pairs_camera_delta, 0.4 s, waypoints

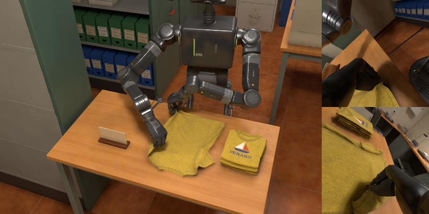R 0 174 1702, 5 77 63, 66 45 -61, 0, tips 16 41 125, 22 53 126, 4 49 125, -13 47 122, -28 49 110. L 85 12 1904, 9 78 62, 91 19 -36, 0, tips 12 -42 124, 22 -50 126, 2 -52 126, -13 -47 122, -27 -49 109. Base. Camera 1260, -5 -77 -64

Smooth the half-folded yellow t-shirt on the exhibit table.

R: position x=+14 y=-8 z=-26 rotation rx=+0.8 ry=+4.9 rz=+3.9 thumb thumb_x=+5 thumb_y=+48 thumb_z=-30 index index_x=-5 index_y=-29 index_z=-16 middle middle_x=+1 middle_y=-13 middle_z=-8 ring ring_x=+0 ring_y=+0 ring_z=+0 little little_x=+0 little_y=+0 little_z=+0 | L: position x=+13 y=-8 z=-14 rotation rx=-1.0 ry=+1.7 rz=-2.0 thumb thumb_x=+9 thumb_y=-43 thumb_z=-28 index index_x=-4 index_y=+27 index_z=-15 middle middle_x=+4 middle_y=+15 middle_z=-8 ring ring_x=+0 ring_y=+0 ring_z=+0 little little_x=+0 little_y=-1 little_z=+0
